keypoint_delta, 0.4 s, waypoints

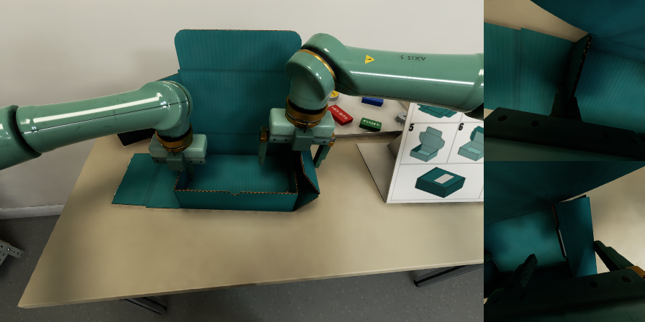R 104 372 315, -3 100 0, 100 3 -3, 110. L -131 440 323, 0 100 1, 100 0 -3, 3. Base. Head 0 50. Camera 455, 0 77 64, 100 0 0

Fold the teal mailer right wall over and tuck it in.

R500498501465475499460516501 L498513500496499500505499500 B500500500 E499499
